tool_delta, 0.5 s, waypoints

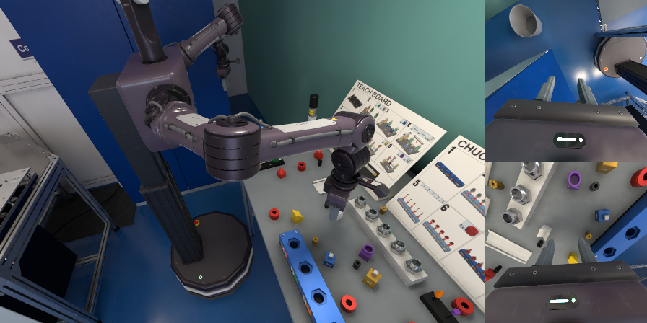R 215 589 412, 0 100 0, -56 0 -83, 46. L -158 564 1325, -1 100 0, -22 0 -98, 46. Base. Camera 707, -7 66 75, 99 11 0

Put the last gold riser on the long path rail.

R638600523500501528500 L500500499 B500500500
